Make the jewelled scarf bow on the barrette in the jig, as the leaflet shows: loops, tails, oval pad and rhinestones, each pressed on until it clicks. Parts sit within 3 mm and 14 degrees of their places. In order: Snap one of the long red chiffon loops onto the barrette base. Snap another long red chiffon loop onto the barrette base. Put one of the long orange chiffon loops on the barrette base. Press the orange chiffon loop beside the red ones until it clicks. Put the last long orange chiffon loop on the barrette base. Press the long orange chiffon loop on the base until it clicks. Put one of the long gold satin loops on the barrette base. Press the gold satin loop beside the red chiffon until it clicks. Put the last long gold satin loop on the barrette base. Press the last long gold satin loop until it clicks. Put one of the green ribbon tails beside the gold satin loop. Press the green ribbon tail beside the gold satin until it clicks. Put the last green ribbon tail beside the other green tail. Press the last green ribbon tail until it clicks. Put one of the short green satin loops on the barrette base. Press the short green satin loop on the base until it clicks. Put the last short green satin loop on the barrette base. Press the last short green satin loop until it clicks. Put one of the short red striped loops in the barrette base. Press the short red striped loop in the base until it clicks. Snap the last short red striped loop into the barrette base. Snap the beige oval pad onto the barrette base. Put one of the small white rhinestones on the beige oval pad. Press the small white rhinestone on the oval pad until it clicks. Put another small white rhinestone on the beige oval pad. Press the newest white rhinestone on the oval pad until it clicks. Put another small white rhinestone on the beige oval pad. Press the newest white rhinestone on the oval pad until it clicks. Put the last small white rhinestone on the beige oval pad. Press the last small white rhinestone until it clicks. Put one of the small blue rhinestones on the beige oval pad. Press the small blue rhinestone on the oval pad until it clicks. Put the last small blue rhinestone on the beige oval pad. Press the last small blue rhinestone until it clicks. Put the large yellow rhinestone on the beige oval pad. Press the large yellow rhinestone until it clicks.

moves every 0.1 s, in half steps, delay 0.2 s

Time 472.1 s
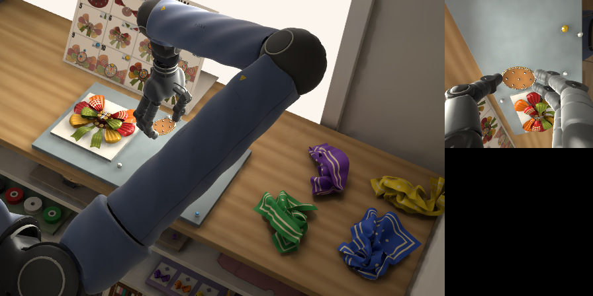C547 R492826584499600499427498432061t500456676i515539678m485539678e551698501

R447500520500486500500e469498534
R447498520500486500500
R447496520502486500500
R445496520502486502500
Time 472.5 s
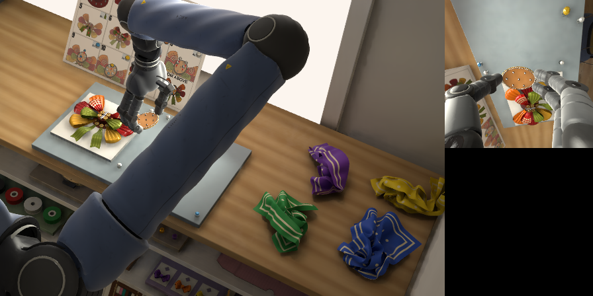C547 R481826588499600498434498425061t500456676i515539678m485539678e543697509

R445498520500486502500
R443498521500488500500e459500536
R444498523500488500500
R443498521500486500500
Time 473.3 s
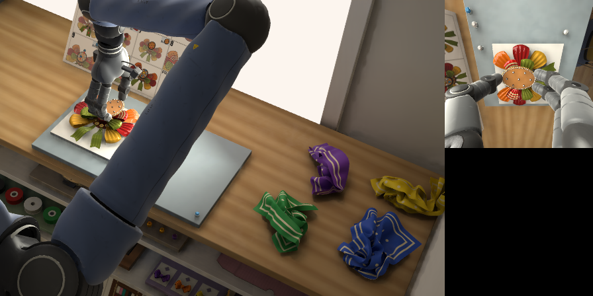C547 R458826598499600499450499413061t500456676i515539678m485539678e527697523

R489518505
R496514501
hold
R498500498
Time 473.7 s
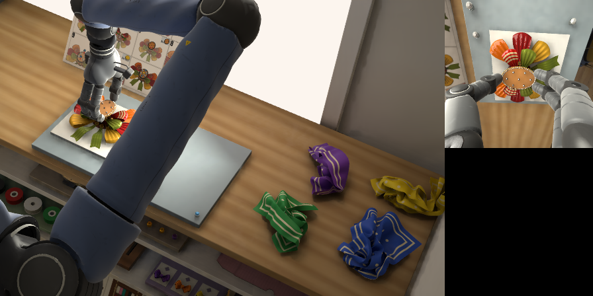C547 R455830599499600499453498412061t500456676i515539678m485539678e525699526

hold
hold
R498498498500500498500
hold
hold
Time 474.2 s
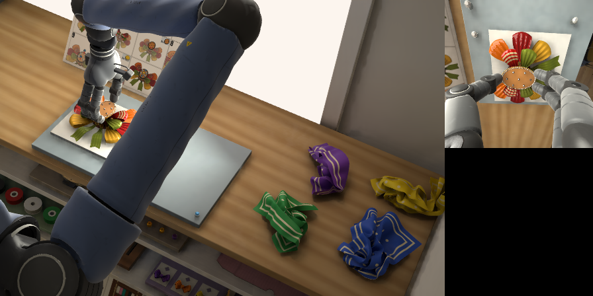C547 R455830599499600499453498412061t500456676i515539678m485539678e525699526

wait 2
R498500498
R495502497
R495502497
R496502499
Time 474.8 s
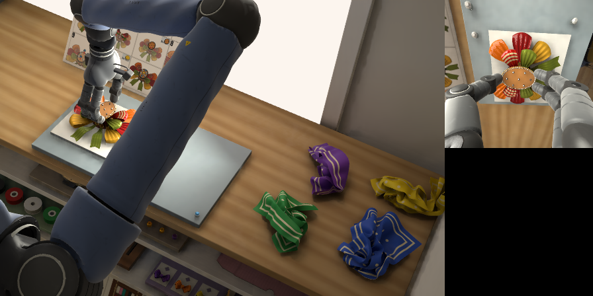C547 R455830599499600499453498412061t500456676i515539678m485539678e525699526

R496502499
hold
hold
R498496498
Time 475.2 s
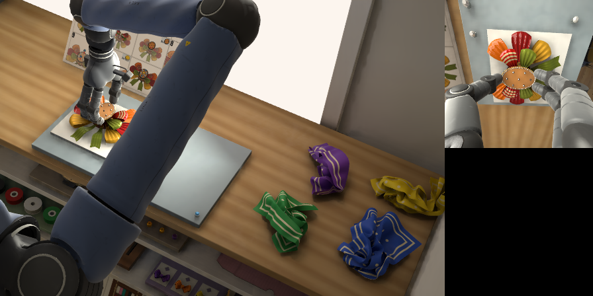C547 R455831599499600499453498412061t500456676i515539678m485539678e524700526

hold
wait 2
R498500500
hold
R498500498
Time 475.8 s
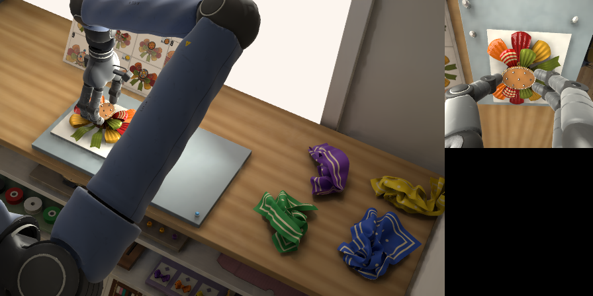C547 R455831599499600499453498412061t500456676i515539678m485539678e525700526

R496500499
R496500499
R498500498
R498502498
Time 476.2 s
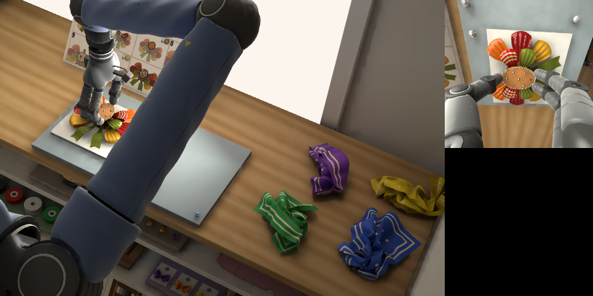C547 R455832599499600499453498412061t500456676i515539678m485539678e524700527

hold
R498500500
hold
hold
hold
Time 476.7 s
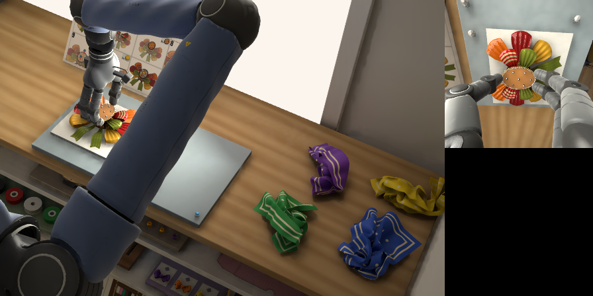C547 R455832599499600499453498412061t500456676i515539677m485539678e525701527

hold
hold
hold
R498500498
hold
R498502498
hold
hold
R498502498
hold
R496502499
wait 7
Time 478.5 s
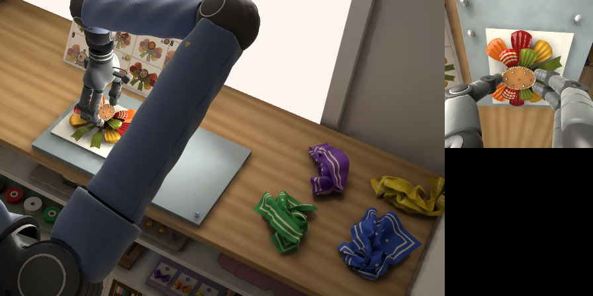C547 R455833599499600499453499412061t500456677i515539678m485539678e525701527

R498504498t500506500i500497501
hold
hold
hold
Ri500496499
R498506498
hold
hold
hold
hold
hold
hold
hold
R498502498
hold
R498500498
hold
R498498498
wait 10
R498498498
R498496498
hold
R496496501
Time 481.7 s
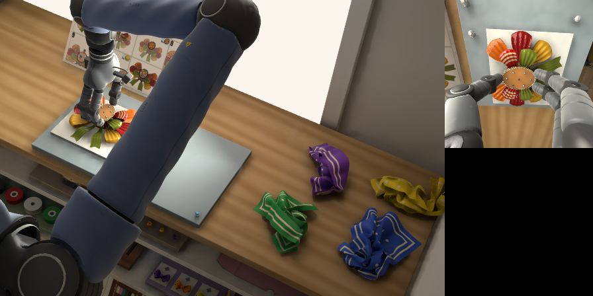C547 R455832599499600499453499412060t500456677i515539678m485539678e525701527

hold
Ri500496500m500496500
Rt500505499m500496500
hold
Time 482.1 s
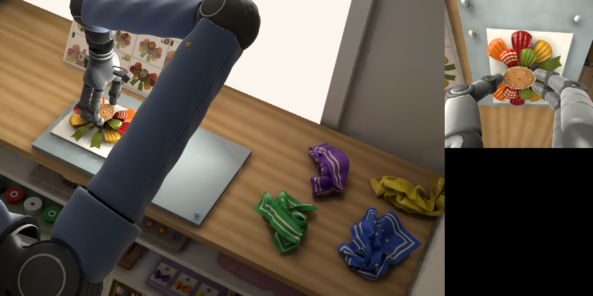C547 R455832599499600499453498412059t500457677i515538678m485539678e525701527

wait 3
Rt500503500i500498500m500498500
Rt500499500i500499500m500499500
Rt500498500i500502500m500502500
Rt500497500i500503500m500503500
Rt500496500i500505500m500505500
Rt500493500i500509500m500508500
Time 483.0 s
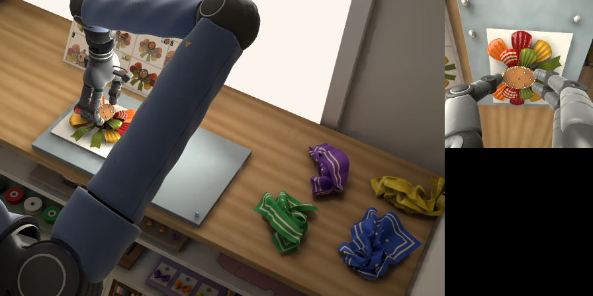C547 R455832599499600499453498412061t500456677i515540678m485540678e525701527

R498498498t500495500i500507500
Rt500498500
hold
hold
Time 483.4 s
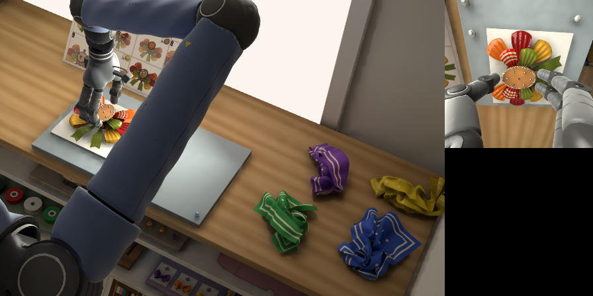C547 R455832599499600499453498412074t500450677i515547678m485547678e525701527

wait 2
R498496498
R498494498
R498488498
R498482500
R500476498
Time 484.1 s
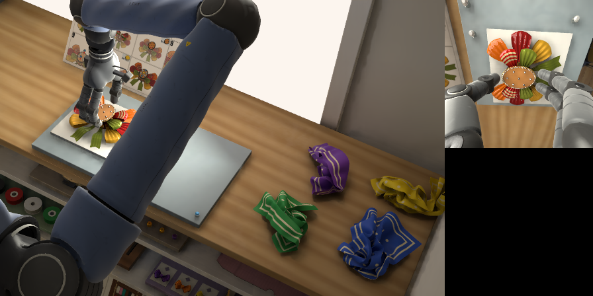C547 R455831599499600499453498412074t500451677i515547678m485547678e525700526

R498472498e498484490
R498474498
R496478499
R496486499
